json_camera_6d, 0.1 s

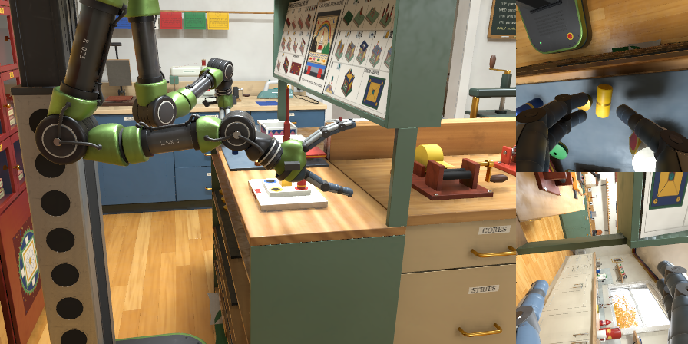R 185 -28 936, 100 -4 0, -4 -95 -30, 126, tips 0 -75 146, 12 74 147, -12 74 147. L -113 -148 1682, 7 99 8, 7 -9 99, 34, tips 0 26 145, 12 -25 147, -12 -25 147. Base. Camera 1277, 1 -95 -30
{"right": {"position": [0.185, -0.028, 0.936], "rotation": [-0.010, -0.296, 0.955, -0.043, -0.954, -0.296], "gripper": 0.126, "thumb": [0.000, -0.075, 0.146], "index": [0.012, 0.074, 0.147], "middle": [-0.012, 0.074, 0.147]}, "left": {"position": [-0.113, -0.148, 1.682], "rotation": [-0.995, 0.066, 0.076, 0.070, -0.089, 0.994], "gripper": 0.034, "thumb": [0.000, 0.026, 0.145], "index": [0.012, -0.025, 0.147], "middle": [-0.012, -0.025, 0.147]}, "base": [0.000, 0.000, 0.000]}

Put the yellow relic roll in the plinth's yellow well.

{"right": {"position": [0.185, -0.028, 0.936], "rotation": [-0.010, -0.296, 0.955, -0.043, -0.954, -0.296], "gripper": 0.126, "thumb": [0.000, -0.075, 0.146], "index": [0.012, 0.074, 0.147], "middle": [-0.012, 0.074, 0.147]}, "left": {"position": [-0.114, -0.143, 1.681], "rotation": [-0.995, 0.069, 0.073, 0.066, -0.092, 0.994], "gripper": 0.034, "thumb": [0.000, 0.026, 0.146], "index": [0.012, -0.025, 0.147], "middle": [-0.012, -0.026, 0.147]}, "base": [0.000, 0.000, 0.000]}
